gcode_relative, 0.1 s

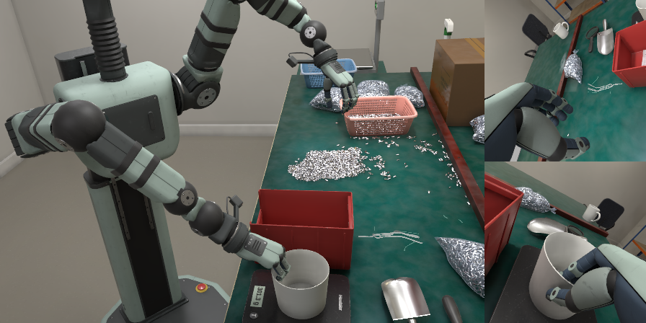R 538 119 834, 0 41 -91, 91 37 16, 0, tips 14 28 105, 18 41 105, 4 41 105, -10 42 103. L 330 488 1034, 0 0 -100, -100 -8 0, 36, tips 13 -15 104, 18 -64 106, 4 -63 105, -10 -64 102. Camera 1104 -302 1487, -74 46 -48, 56 82 -8

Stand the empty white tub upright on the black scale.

T1 G91 G1 X0.0 Y0.0 Z0.0 A0.0 B0.0 C0.0 S0.0
T1 M100 (thumb) 0.1 -1.8 -0.4
T1 M100 (index) -0.2 1.2 0.1
T1 M100 (middle) -0.1 1.8 0.2
T2 G91 G1 X0.0 Y0.0 Z0.0 A0.0 B0.0 C0.0 S36.3
